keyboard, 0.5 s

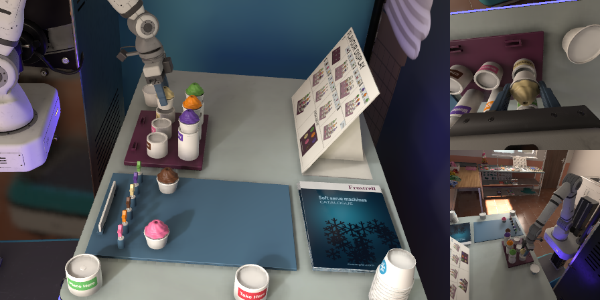R -131 755 1335, 25 97 -1, 4 0 100, 53. Camera 853, 3 57 82, 100 -6 0

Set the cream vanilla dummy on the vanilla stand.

> d1 f11 x5
